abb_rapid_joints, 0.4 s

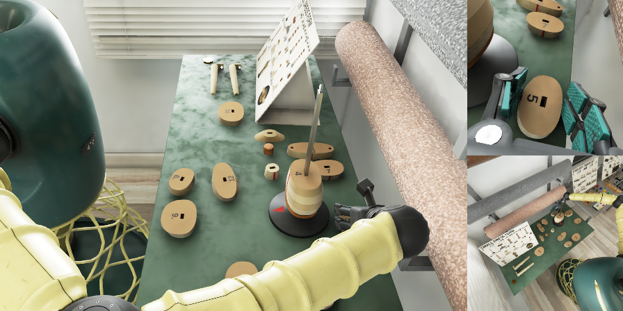R joints 100 34 70 84 145 56 -75, 823 -2 29, -15 70 -69, 98 22 0, 62. Torso joints 404. Base. Camera 678 -607 698, -16 73 -66, 98 22 1
MoveAbsJ [99.9,34.1,69.8,84.2,145.5,55.5,-74.8], vmax, fine, tool0;
g_MoveTo 61.9;
Set_torso [404.0];
Set_base [0.0,0.0,0.0];

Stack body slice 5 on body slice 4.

MoveAbsJ [101.6,34.3,70.4,84.7,145.7,56.7,-73.3], vmax, fine, tool0;
g_MoveTo 49.4;
